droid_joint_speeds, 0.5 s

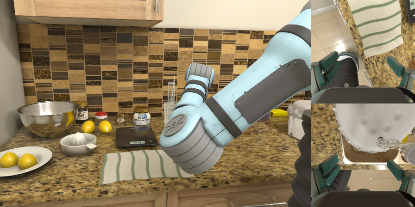R joints 68 21 46 9 -115 -16, 521 -387 211, 0 0 -100, 0 -100 0, 120. L joints 1 48 126 44 -105 95, 333 360 105, 22 8 -97, 92 -34 18, 120. Torso joints 488. Camera -280 552 401, 96 -17 -24, -17 -99 2

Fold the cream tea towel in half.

[0.00, 0.00, 0.00, 0.00, 0.00, 0.00, 0.00, 0.11, -0.38, 0.09, -0.37, -0.22, 0.37, 0.00, 0.000]
